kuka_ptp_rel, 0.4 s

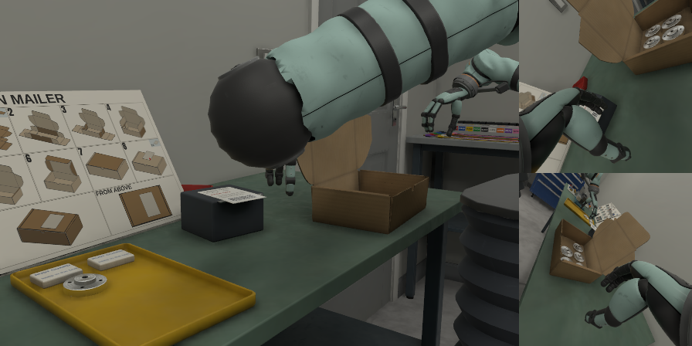R joints 15 61 6 89 132 -97 -30, 438 -399 167, 9 19 -98, 45 87 21, 44, tips 13 11 105, 18 68 105, 4 67 105. L joints 33 57 -38 123 69 -80 53, 431 175 114, 0 0 -100, -86 51 0, 67, tips 13 1 104, 18 -79 105, 3 -80 105. Torso joints 320. Base. Camera -114 760 276, 70 -69 -18, -70 -72 0

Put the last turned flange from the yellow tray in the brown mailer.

R: PTP_REL {A1 0.10, A2 0.02, A3 -0.05, A4 -0.09, A5 0.03, A6 -0.03, A7 0.01}
R: GRIP(43.9)
L: PTP_REL {A1 -11.91, A2 14.81, A3 11.15, A4 -7.54, A5 12.32, A6 17.04, A7 -24.05}
L: GRIP(67.6)
